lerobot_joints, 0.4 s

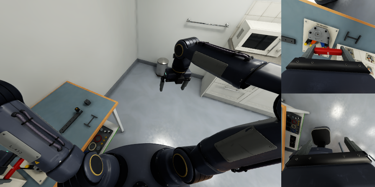R joints -3 7 13 97 -21 83 20, 395 -206 370, 0 0 -100, 0 -100 0, 110. L joints 22 29 -80 104 38 54 139, 112 594 169, -1 1 -100, -95 31 1, 83. Torso joints 586. Base. Camera 48 -5 774, 62 -5 -78, -8 -100 0
{"right_j1.pos": -3.4, "right_j2.pos": 7.3, "right_j3.pos": 12.9, "right_j4.pos": 96.5, "right_j5.pos": -21.0, "right_j6.pos": 82.7, "right_j7.pos": 20.2, "right_grip.pos": 100, "left_j1.pos": 21.5, "left_j2.pos": 28.8, "left_j3.pos": -79.7, "left_j4.pos": 103.9, "left_j5.pos": 37.6, "left_j6.pos": 53.7, "left_j7.pos": 138.8, "left_grip.pos": 76, "t1.pos": 586.4, "forward.pos": 0.0, "left.pos": 0.0, "turn_left.pos": 0.0}

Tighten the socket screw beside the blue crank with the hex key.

{"right_j1.pos": -3.4, "right_j2.pos": 7.3, "right_j3.pos": 12.9, "right_j4.pos": 96.6, "right_j5.pos": -21.0, "right_j6.pos": 82.7, "right_j7.pos": 20.2, "right_grip.pos": 100, "left_j1.pos": 26.4, "left_j2.pos": 30.3, "left_j3.pos": -74.8, "left_j4.pos": 105.4, "left_j5.pos": 41.4, "left_j6.pos": 50.2, "left_j7.pos": 135.1, "left_grip.pos": 67, "t1.pos": 586.4, "forward.pos": 0.0, "left.pos": 0.0, "turn_left.pos": 0.0}
